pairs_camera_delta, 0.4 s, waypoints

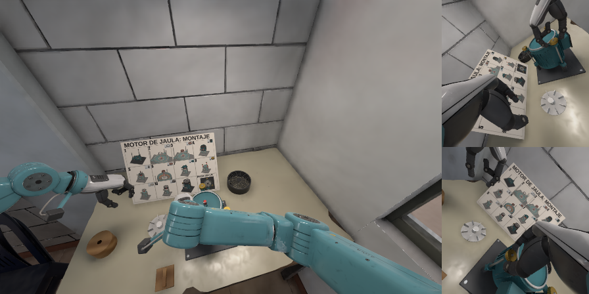R -111 230 472, -1 78 63, -27 -61 75, 19, tips 15 23 124, 15 70 125, 6 44 70. L -337 181 506, 0 77 63, -70 46 -55, 21, tips 15 -22 125, 15 -71 125, 6 -44 74. Base. Camera 1432, 0 -78 -63

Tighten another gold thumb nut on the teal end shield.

R: position x=+1 y=+0 z=+0 rotation rx=+0.2 ry=-24.5 rz=-19.9 grip=-1 thumb thumb_x=+0 thumb_y=+0 thumb_z=+0 index index_x=+0 index_y=+0 index_z=+0 middle middle_x=+0 middle_y=+0 middle_z=+3 | L: position x=+0 y=+0 z=+0 grip=+1 thumb thumb_x=+0 thumb_y=+1 thumb_z=+0 index index_x=-1 index_y=+0 index_z=+1 middle middle_x=+0 middle_y=+0 middle_z=+0 | base forward=+0 left=+0 turn_left=+0.0
